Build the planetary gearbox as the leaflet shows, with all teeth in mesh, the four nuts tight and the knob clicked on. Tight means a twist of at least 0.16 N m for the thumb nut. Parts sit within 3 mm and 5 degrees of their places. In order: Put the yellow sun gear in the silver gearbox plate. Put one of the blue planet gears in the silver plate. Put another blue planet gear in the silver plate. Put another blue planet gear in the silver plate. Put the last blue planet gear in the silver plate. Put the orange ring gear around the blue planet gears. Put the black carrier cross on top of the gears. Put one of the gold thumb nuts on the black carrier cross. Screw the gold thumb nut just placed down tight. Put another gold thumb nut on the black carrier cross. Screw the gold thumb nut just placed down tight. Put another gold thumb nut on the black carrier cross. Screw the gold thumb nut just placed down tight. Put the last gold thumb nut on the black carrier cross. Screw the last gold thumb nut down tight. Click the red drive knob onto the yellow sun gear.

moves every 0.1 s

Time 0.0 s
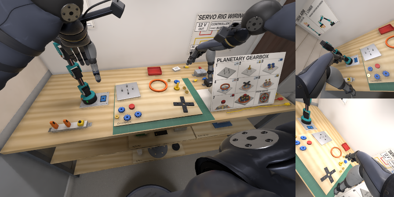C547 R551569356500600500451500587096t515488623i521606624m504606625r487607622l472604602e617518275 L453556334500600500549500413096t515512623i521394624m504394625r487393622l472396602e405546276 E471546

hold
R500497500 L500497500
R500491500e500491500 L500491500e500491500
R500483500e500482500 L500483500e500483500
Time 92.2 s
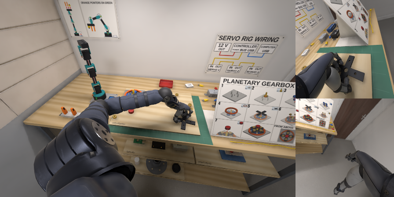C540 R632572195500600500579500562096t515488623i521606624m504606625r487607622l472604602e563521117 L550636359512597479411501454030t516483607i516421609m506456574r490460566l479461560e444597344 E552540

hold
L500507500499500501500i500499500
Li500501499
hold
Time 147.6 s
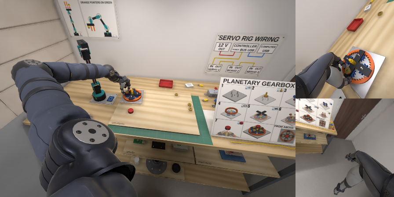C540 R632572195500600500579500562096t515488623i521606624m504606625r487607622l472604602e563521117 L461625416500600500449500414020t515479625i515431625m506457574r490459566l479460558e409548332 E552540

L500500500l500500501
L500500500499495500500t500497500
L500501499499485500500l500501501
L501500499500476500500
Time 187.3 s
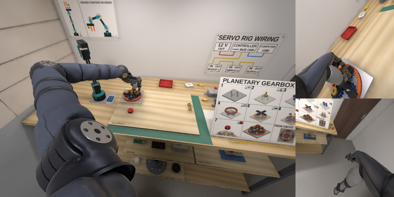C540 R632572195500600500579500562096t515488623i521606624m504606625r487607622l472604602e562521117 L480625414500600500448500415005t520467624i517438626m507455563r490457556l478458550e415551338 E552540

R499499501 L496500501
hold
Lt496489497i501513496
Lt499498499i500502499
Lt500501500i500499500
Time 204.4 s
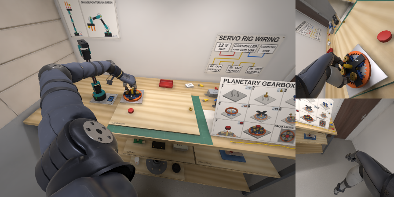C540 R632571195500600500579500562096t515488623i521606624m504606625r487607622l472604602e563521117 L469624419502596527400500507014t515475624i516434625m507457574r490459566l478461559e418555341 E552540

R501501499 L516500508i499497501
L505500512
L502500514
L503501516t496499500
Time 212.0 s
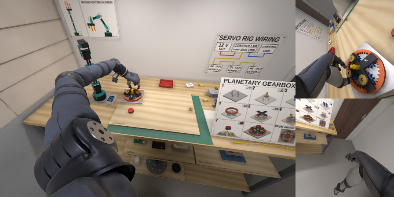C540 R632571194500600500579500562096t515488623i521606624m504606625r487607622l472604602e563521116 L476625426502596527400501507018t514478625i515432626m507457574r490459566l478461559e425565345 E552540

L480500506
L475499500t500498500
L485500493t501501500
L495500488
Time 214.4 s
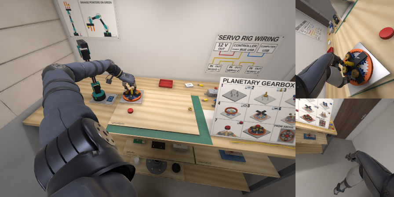C540 R632572195500600500579500562096t515488623i521606624m504606625r487607622l472604602e563521117 L468624421502596527400501507018t515474624i515425626m507456574r490459566l478461559e419554342 E552540

L520502495i501511498
L524501502i500506499
R501500500 L515500508i499499501
R500500499 L505499511i499497501
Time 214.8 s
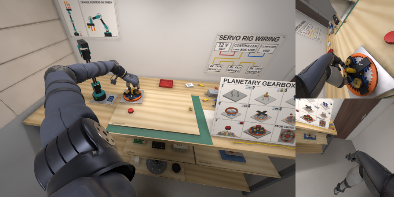C540 R632572195500600500579500562096t515488623i521606624m504606625r487607622l472604602e563521117 L475625421502596527400500507015t517476624i515435625m507457574r490459566l478461559e420558343 E552540

L502499513i500497501
L502501511t496497500i500498500
Lt495495500
Lt495493499
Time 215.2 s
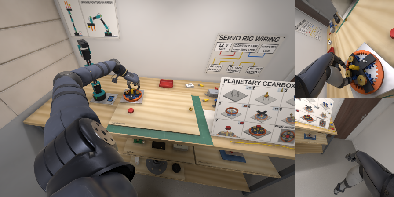C540 R632571194500600500579500562096t515488623i521606624m504606625r487607622l472604602e563521116 L475625424502596527400500507020t516480625i515432625m507456574r490459566l478461559e423564344 E552540

Lt497492499
Lt498491498
hold
L498499499t500490498
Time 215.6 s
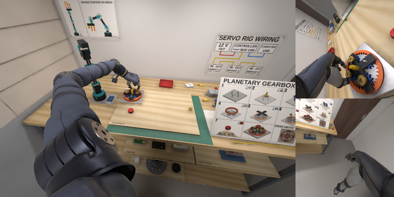C540 R632571194500600500579500562096t515488623i521606624m504606625r487607622l472604602e563521117 L475625425502596527400500507019t512478625i515432625m507456574r490459566l478461559e423564344 E552540

L491499496
L491498495500492500500t502491499
L496499496500478500500t503494499
L500500498500469500500t503497500e493459493
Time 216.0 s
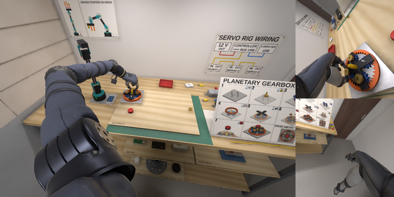C540 R632571194500600500579500562096t515488623i521606624m504606625r487607622l472604602e563521117 L472625424500596527400500498011t512471624i515432625m507456574r490459566l478461559e420555342 E552540

L500500500500467500500t503499500
L501500501500468501500
R501500501 L501499501501470500500t501504500
L502500500501476499500t500505501
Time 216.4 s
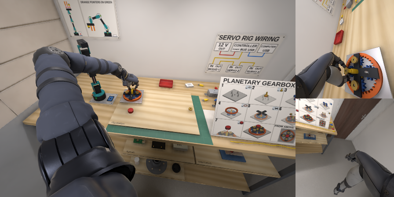C540 R632571195500600500579500562096t515488623i521606624m504606625r487607622l472604602e563521117 L471625423485596523415499448011t515470624i515432625m507456574r490459566l478461559e423539342 E552540

R500500499 L504499500500487499500
hold
L500500500500499500500t500501500
hold
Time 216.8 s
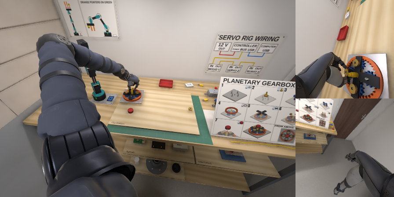C540 R632571194500600500579500562096t515488623i521606624m504606625r487607622l472604602e563521117 L472624423483596522421500438015t515474624i515432625m507456574r490459566l478461559e428532343 E552540

hold
Lt500495500i500504500
L499499499
Lt500495500i500504500
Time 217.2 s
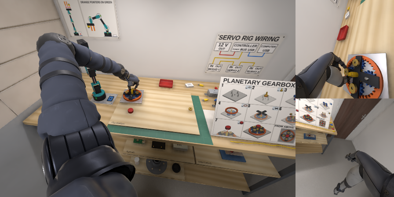C540 R632571194500600500579500562096t515488623i521606624m504606625r487607622l472604602e562521117 L472624423483596522421500438011t515471624i515434625m507457574r490459566l478461559e428532343 E552540

Lt500496500
Lt500499500
Lt500492498i501510498m500500499r500500499l501500499
Lt501484495i502517495m500500497r500500497l501500497
L499500500500502500500t502479492i503521492
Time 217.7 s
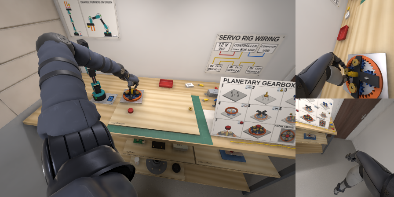C540 R632571194500600500579500562096t515488623i521606624m504606625r487607622l472604602e562521117 L472624423483596522421500439007t515469624i515436626m507456572r490459564l479461557e428532343 E552540

L497500500500511500500m500500497r500500497l501500497e480523496
L497500500500522500500t502479493i504522492m500500497r500500497l500500498e473537494
L498500500500529500500t501481493m500500497l500500498
L499500499500532500500i504523492m500500497r500500497l500500498
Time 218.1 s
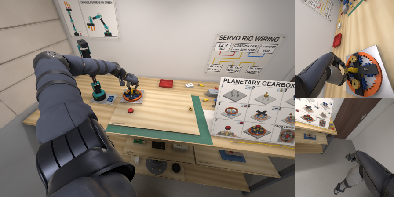C540 R632571194500600500579500562096t515488623i521606624m504606625r487607622l472604602e563521117 L472625423491596526406500467005t517466624i515435625m507456569r490460561l479461555e420544341 E552540

L500500499500534500500
L500499500500534500500t500482494m500500497r500499497l500499498
L499499501500534500500
R500500500 L497500501500533500500t500480493m500500497l500499498
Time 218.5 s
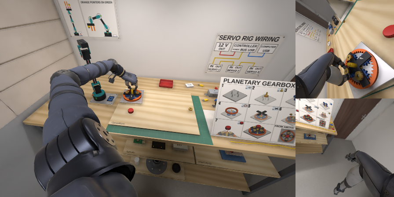C540 R632571194500600500579500562096t515488623i521606624m504606625r487607622l472604602e563521117 L472625424505596527401501517006t517467624i515437625m507456566r490459558l479460552e422562344 E552540

L498500500500523500500m500500497r499499498
L500500499499510501500
Lt499480493m500499499r499499499l500499499
hold
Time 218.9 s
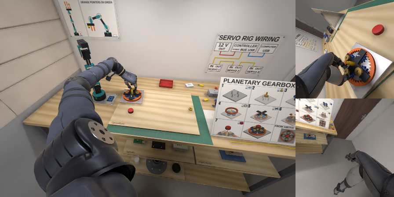C540 R632571194500600500579500562096t515488623i521606624m504606625r487607622l472604602e563521117 L472625423509596526405500531006t516467624i515437625m507456563r490458556l478459551e428570346 E552540

Lt499482494i503519493r500499500
L500500500t500492498i501509498
Lt501500500i500499500m500501500r500501500l500501500
Lt501502500i500498500r500501500
Lt500503500i500497500
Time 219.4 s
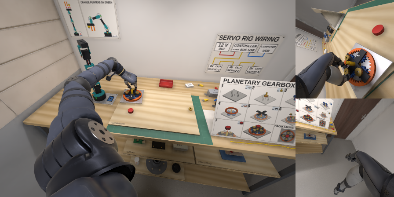C540 R632571194500600500579500562096t515488623i521606624m504606625r487607622l472604602e563521117 L472625423509596526405500531009t516469624i515435626m507456563r490458556l478459551e428570347 E552540

Lt500503500i500497500
Lt500503500i500497500
Lt500503500i500499500m500500504r500501502l501501503
Lm500500506r500501506
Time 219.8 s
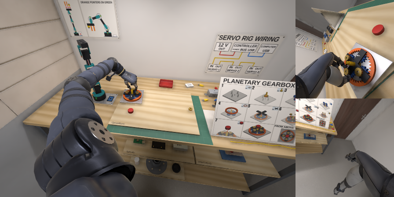C540 R632571194500600500579500562096t515488623i521606624m504606625r487607622l472604602e563521117 L472625423508596526405500531014t516473624i515432626m507456564r490459557l478460551e428570347 E552540

Lt499502500m499500508r500501505l501501506
Lm499500506
Lm499500505r500500502
Lm500500502r500500502l500500502
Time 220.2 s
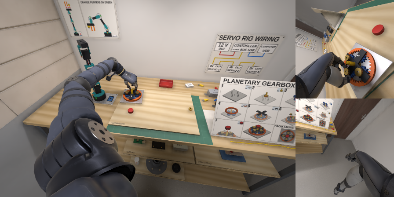C540 R632571194500600500579500562096t515488623i521606624m504606625r487607622l472604602e563521117 L472625423508596526405500531015t515475624i515432626m506457572r490460562l479461557e428570347 E552540

L500499500501488500500m500500502r500500502
L501499499501472500500r500500502l500500502
L501499498500462500500r500500502
L502499498500459499500r500500502
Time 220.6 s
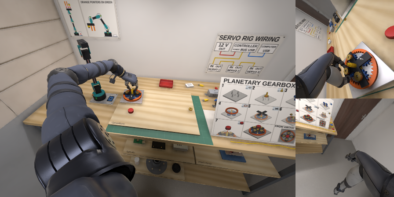C540 R632571194500600500579500562096t515488623i521606624m504606625r487607622l472604602e563521117 L472625423499596527400499498015t515475624i515432626m506457574r490460565l478461559e420556343 E552540

L502500499500460500500
L501500500500464500500
L501499501501468499500
L502499501501476499500e528462506
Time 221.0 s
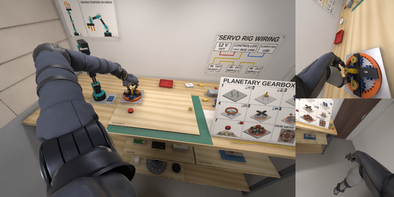C540 R632571194500600500579500562096t515488623i521606624m504606625r487607622l472604602e563521117 L471625423485596523415500447015t515475624i515431626m506457574r490460566l478461559e425536342 E552540

L503500500500488499500
L502500500
hold
hold
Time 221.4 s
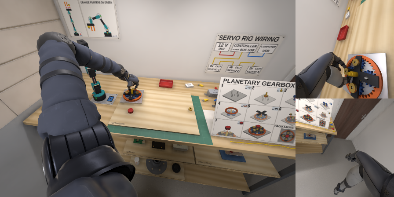C540 R632572194500600500579500562096t515488623i521606624m504606625r487607622l472604602e563521117 L472625423484596521421500438015t515475624i515432626m506457574r490460566l478461559e429531343 E552540

hold
Lt500496500i500504500
L501500500t500495500i500506500
Lt500495500i500506500
